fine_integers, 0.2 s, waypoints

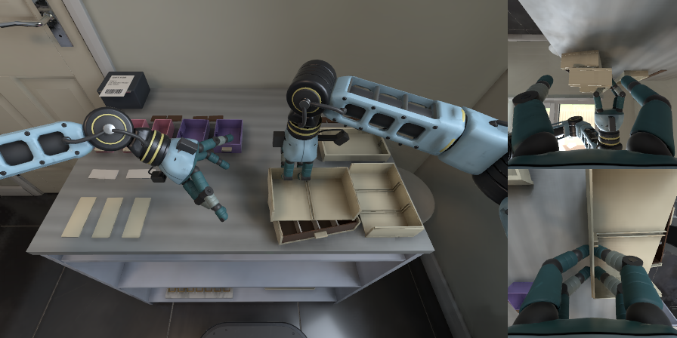R 457 -89 85, -1 1 -100, -100 0 1, 0, tips 18 -8 131, 19 7 130, -19 7 131, -19 -8 131. L 409 54 128, 0 -78 -62, 100 0 0, 93, tips 19 47 131, 19 -62 131, -19 -94 113, -19 94 114. Base. Head 0 53. Camera 128 0 532, 60 0 -80, 0 -100 0
45716,-8938,8477,-22220,22183,166,0,1847,-823,13054,1857,652,13024,-1857,711,13071,-1857,-751,13057,40897,5429,12820,16816,16827,-8153,9344,1879,4729,13101,1857,-6235,13143,-1857,-9410,11300,-1857,9387,11355,0,0,0,-14,9201

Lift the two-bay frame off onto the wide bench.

45716,-8896,9225,-22219,22191,179,0,1856,1016,12121,1857,-2139,11049,-1857,-2375,10886,-1857,1999,11242,40882,5425,12827,16819,16827,-8151,9347,1879,4709,13103,1857,-6232,13147,-1857,-9423,11286,-1857,9423,11316,-12,9,0,-17,9201
